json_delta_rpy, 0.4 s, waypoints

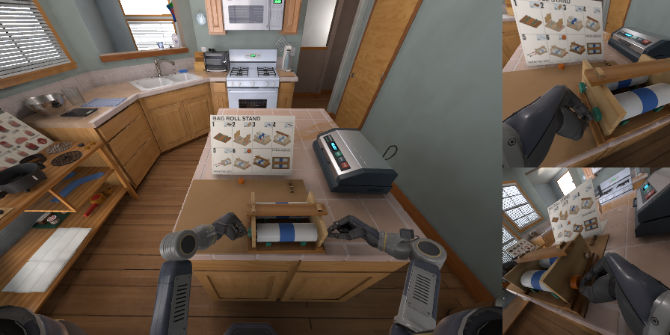R 404 -278 976, -4 89 -45, 100 5 1, 0, tips 15 41 124, 18 52 126, 7 44 68, -10 41 60, -22 41 54. L 404 25 974, -2 -64 -77, -100 3 0, 0, tips 11 -46 118, 19 -46 124, 5 -50 125, -12 -50 122, -28 -53 109. Base. Head 0 41. Camera 116 -2 1533, 75 0 -66, 0 -100 0

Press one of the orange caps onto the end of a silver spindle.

{"right": {"position": {"x": -0.1, "y": 8.6, "z": 0.5}, "thumb": {"thumb_x": -0.1, "thumb_y": 2.9, "thumb_z": -1.7}, "index": {"index_x": -0.1, "index_y": -3.9, "index_z": -1.2}, "middle": {"middle_x": 0.0, "middle_y": 0.0, "middle_z": 0.8}, "ring": {"ring_x": 0.0, "ring_y": -0.1, "ring_z": 0.9}, "little": {"little_x": 0.3, "little_y": 0.0, "little_z": 0.3}}, "left": {"position": {"x": 0.1, "y": -7.1, "z": 0.2}, "thumb": {"thumb_x": 2.1, "thumb_y": -1.6, "thumb_z": -2.4}, "index": {"index_x": 4.2, "index_y": 1.8, "index_z": 0.3}, "middle": {"middle_x": -0.5, "middle_y": 2.7, "middle_z": -0.8}, "ring": {"ring_x": 0.0, "ring_y": -0.1, "ring_z": 0.1}, "little": {"little_x": 0.1, "little_y": -0.8, "little_z": 0.0}}, "head": {"pan": 0.0, "tilt": -0.1}}
